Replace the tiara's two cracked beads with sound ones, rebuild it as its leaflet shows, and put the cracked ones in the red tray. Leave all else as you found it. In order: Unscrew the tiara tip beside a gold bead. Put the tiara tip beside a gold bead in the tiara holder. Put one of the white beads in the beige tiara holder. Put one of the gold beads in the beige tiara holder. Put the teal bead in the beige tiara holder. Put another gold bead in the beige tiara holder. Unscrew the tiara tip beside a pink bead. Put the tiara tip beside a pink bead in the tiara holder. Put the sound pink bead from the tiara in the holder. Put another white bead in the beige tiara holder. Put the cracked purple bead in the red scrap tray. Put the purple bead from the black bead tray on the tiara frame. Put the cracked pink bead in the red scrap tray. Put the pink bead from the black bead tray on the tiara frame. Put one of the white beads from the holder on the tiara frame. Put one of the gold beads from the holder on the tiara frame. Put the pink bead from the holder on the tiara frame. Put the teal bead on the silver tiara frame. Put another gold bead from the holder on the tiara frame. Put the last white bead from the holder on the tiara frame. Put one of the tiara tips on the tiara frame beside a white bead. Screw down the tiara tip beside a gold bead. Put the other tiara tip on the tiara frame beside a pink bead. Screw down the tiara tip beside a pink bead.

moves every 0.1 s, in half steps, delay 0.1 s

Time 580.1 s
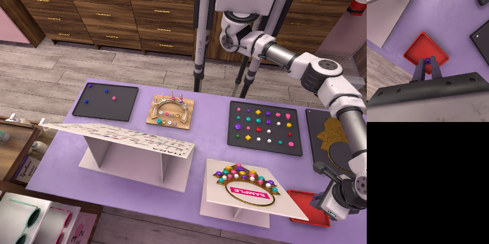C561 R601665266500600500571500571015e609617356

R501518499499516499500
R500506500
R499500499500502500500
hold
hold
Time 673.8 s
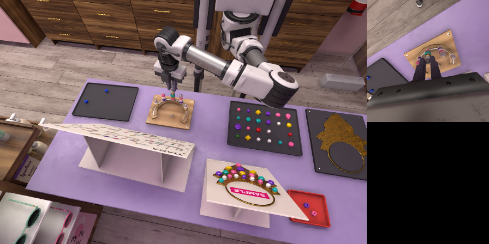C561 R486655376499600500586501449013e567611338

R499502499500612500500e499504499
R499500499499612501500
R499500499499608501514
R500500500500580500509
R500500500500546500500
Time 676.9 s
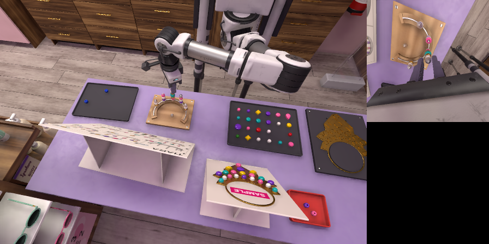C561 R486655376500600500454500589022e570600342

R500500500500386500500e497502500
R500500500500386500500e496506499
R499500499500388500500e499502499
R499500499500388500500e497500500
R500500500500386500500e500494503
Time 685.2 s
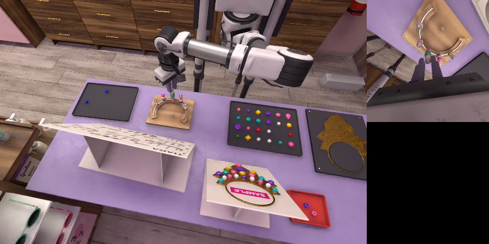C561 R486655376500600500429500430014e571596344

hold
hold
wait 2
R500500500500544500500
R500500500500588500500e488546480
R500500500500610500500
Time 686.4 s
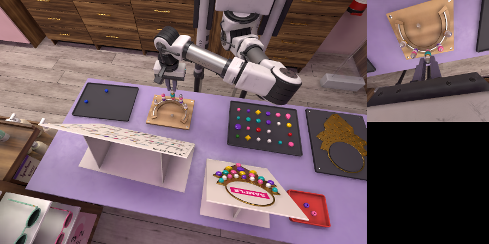C561 R486655376500600500404500527013e568610339

R500502500500612500500e501498501
R500502500500612500500e501496501
R500502500500612500500e499506499
R500502500500612500500e497502500
R501502499500614500500e497504500
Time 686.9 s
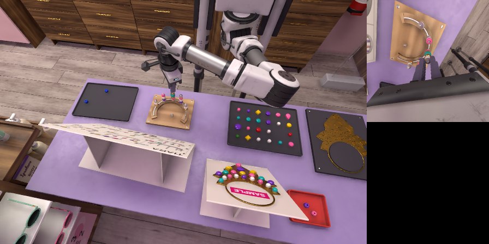C561 R486655376500600500469500595013e567611338

R501504499500614500500e500494503
R501504499500612500500
R501502499500612500500e501498501
R501502499500612500500e497504500
R500502500499612499500e504488501
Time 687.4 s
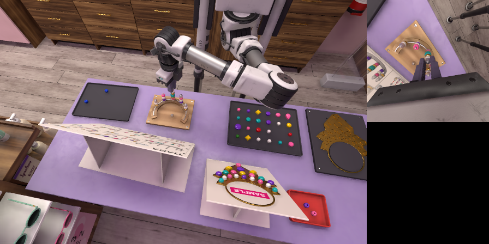C561 R486655376500600500563500578013e567612338

R500502500499614499500e496500499
R500502500500608500500e497502500
R500502500500580500500e504494501
R500500500500546500515
R500500500500520500512
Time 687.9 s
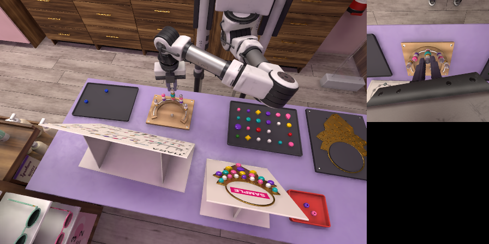C561 R486655376499600500600501499013e567611339

hold
hold
hold
hold
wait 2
R499482501
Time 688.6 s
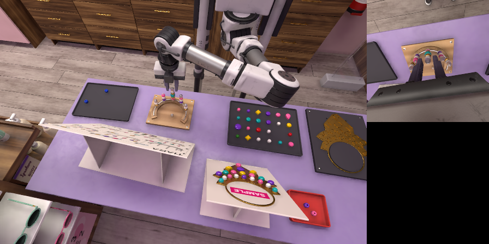C561 R486655376499600500599501490025e567611339

R500466500500494500500
R498474482500458500500
R498496459500418500500
R498522442500396500500
R498536436500394500500
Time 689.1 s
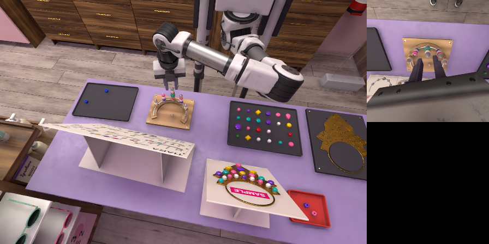C561 R486651372500600500598500518025e569606340

R496548441500394500500
R495554448500392500500
R498554462499392501500
R501548476499392501500
R501534487499394501500e503504500
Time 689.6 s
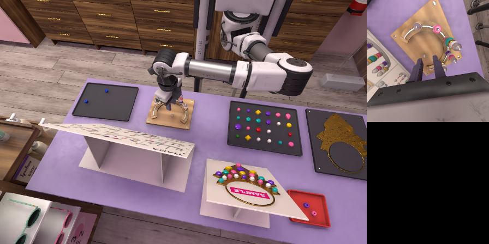C561 R485663359500600500543500590025e574602342

R500524494500400500500e499512496
R499512499500434500500
hold
hold
hold
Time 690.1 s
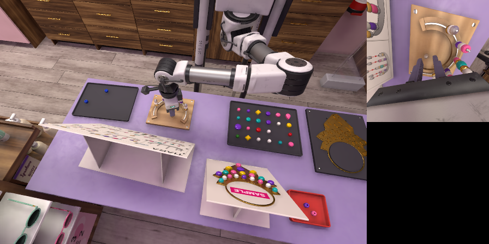C561 R485669357500600500477500597025e574603342

hold
R500516497
R501532493
R500536494
R500526497500500500474
R500516500
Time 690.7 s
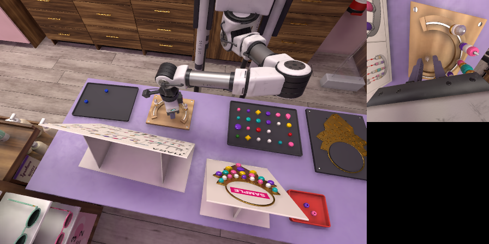C561 R485673356500600500478500598025e574605342

R500508500
hold
hold
hold
hold
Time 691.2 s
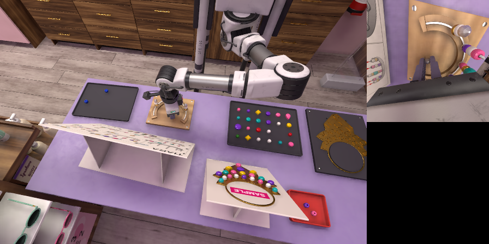C561 R485676356500600500478500598013e574606341

hold
R500488497
R499472499500492500500
R494442509500458500500e497472509
R488418524500420500500e487470507
R475414548500398500500e467476502
R467428568501392499500e449478498
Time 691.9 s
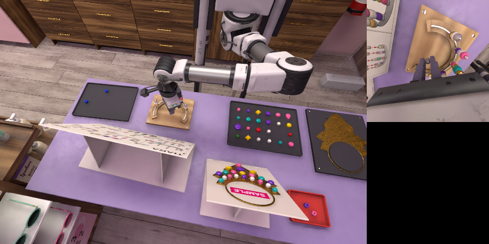C561 R484665358500600500452500588013e573601342

R464450574501392499500e441486495
R470470565500392500500e443502492
R479492544500392500500e462508493
R490506521500398500500e480516492
R496510507500434500500e491512494
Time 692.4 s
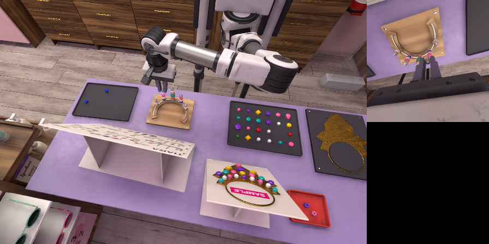C561 R476653374500600500401500512013e561599341

R500506503500474500500e497508497
hold
hold
hold
R500508500
R500518500
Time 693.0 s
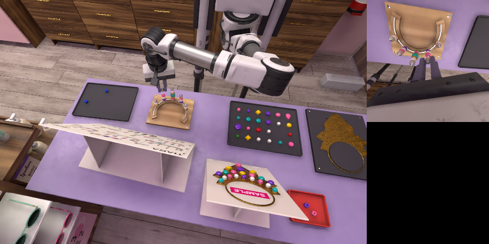C561 R476655375501600500401501483013e560601341

R500522500
R500518500
R500514500
R500514500
R500512500
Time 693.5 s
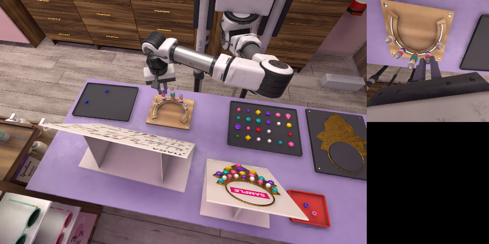C561 R476659375500600500401500483013e560602340

R500508500
hold
hold
hold
R499500499500544500500
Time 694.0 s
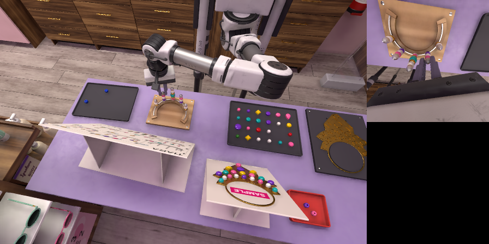C561 R476661375500600500401500483013e559603340

R499502499500590500500
R499502499500616500500e491546486
R499502499500618500500
R499502499500618500500
R499502499500618500500
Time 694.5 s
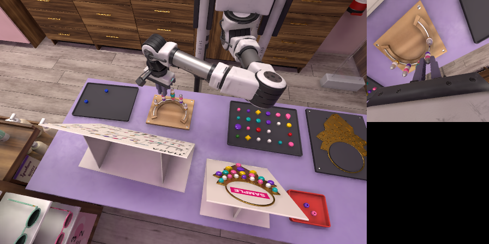C561 R476661375501600500420501560013e558610338

R500502500500618500500
R499500501500618500500e497512497
R499500501500618500500e494504500
R499500501500618500500e497502500
R500500503500618500500e501492501
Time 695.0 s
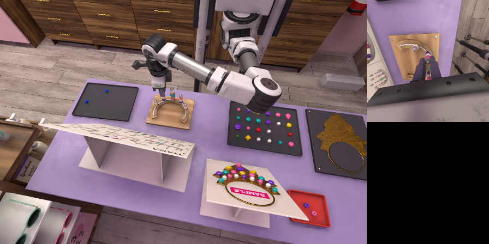C561 R476661375500600499511501599013e556616337

R500500503500618500500
R501500501500618500500e499510499
R501500501501618499500e500500500
R501500501501618499500
R503500503501618499500e503496500
